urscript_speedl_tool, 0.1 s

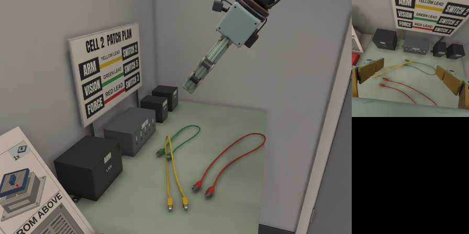R 57 250 779, -54 82 18, 31 0 95, 176. Base. Camera 525, 0 43 90, 100 0 0

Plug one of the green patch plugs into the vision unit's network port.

speedl(in_tool([0.000, 0.000, 0.000, 0.00, 0.00, 0.00]), a=5)
rq_move(0)
set_base([0.144, -0.003, 0.00])
